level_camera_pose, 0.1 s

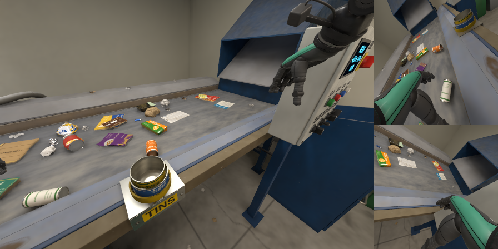R 292 112 375, 0 100 0, 6 0 100, 96, tips 15 -12 123, 21 106 124, 4 106 125, -13 107 122, -28 104 102. L -569 287 196, 0 100 0, -61 0 -79, 96, tips 15 18 120, 22 -111 122, 4 -111 122, -13 -112 119, -28 -109 99. Base. Camera 502, 0 50 87, 100 1 0
R573528344500600500506500600096t500500500i500500500m500500500r500500500l500500500 L358572299500600500439500421096t500500500i500500500m500500500r500500500l500500500 B500500500

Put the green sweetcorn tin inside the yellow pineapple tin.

L340578297499600500444499417096t501500500r500501500l500499500
